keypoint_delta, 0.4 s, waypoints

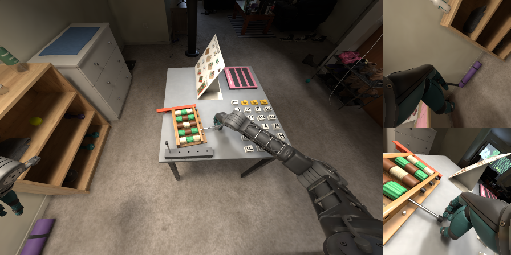R 161 657 431, 0 100 0, -19 0 98, 24, tips 15 27 124, 24 66 126, 6 66 126, -10 40 66. L -604 510 -9, 2 87 -49, 100 2 7, 21, tips 15 -21 124, 15 -72 125, 7 -44 74, -10 -41 66. Base. Head -20 57. Camera 695, 0 84 54, 100 0 0

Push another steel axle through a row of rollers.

R511499498498501512504501486t500506500i500492500m500492500r500500499 L500500500495500499504500500t500500500i500500500m500500500r500500500 E500500
